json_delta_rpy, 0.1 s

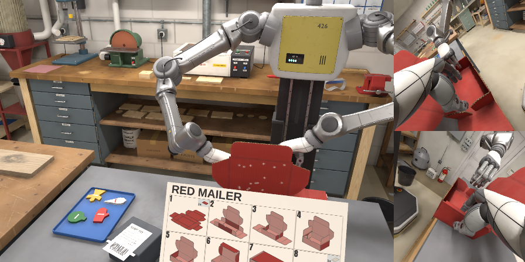R 486 -227 880, 0 18 -98, -6 98 18, 1, tips 17 38 133, 19 62 135, 7 50 67, -11 46 60. L 467 -41 947, 1 -11 -99, -10 99 -11, 59, tips 12 -13 134, 25 -89 135, 6 -89 135, -11 -90 131. Base. Camera 1480 -56 1568, -86 -26 -43, -28 96 -1

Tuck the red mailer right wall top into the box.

{"right": {"position": {"x": 0.7, "y": 1.0, "z": 15.0}, "rotation": {"roll": -1.1, "pitch": -0.1, "yaw": -0.5}, "grip": 0.07, "thumb": {"thumb_x": -0.1, "thumb_y": -1.3, "thumb_z": 0.0}, "index": {"index_x": -0.5, "index_y": 1.1, "index_z": -0.4}, "middle": {"middle_x": 0.0, "middle_y": -1.3, "middle_z": 1.8}, "ring": {"ring_x": 0.0, "ring_y": -0.9, "ring_z": 2.2}}, "left": {"position": {"x": -4.7, "y": 20.6, "z": 2.9}, "rotation": {"roll": -2.1, "pitch": -0.1, "yaw": 0.1}, "grip": 0.62, "index": {"index_x": 0.0, "index_y": -1.0, "index_z": 0.0}, "middle": {"middle_x": 0.1, "middle_y": -1.0, "middle_z": 0.0}, "ring": {"ring_x": 0.0, "ring_y": -1.0, "ring_z": 0.0}}}
